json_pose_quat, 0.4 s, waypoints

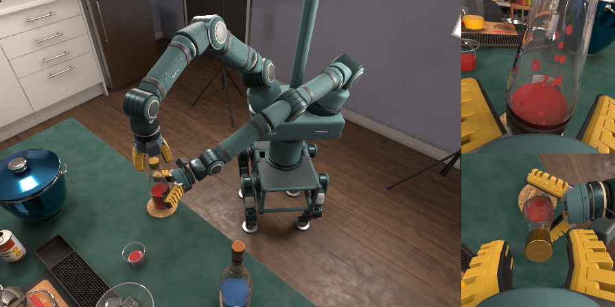R 530 -548 210, 0 0 -100, -38 93 0, 55. L 535 -554 77, 43 -88 -18, -90 -44 -1, 87. Camera 1189 -386 869, -71 7 -70, 8 100 2
{"right": {"position": [0.530, -0.548, 0.210], "rotation": [0.001, -0.192, 0.981, 0.000], "gripper": 0.055}, "left": {"position": [0.535, -0.554, 0.077], "rotation": [0.338, 0.650, -0.408, 0.545], "gripper": 0.087}}

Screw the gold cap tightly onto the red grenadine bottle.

{"right": {"position": [0.530, -0.548, 0.219], "rotation": [0.001, -0.191, 0.982, 0.000], "gripper": 0.059}, "left": {"position": [0.530, -0.548, 0.078], "rotation": [0.337, 0.651, -0.406, 0.546]}}
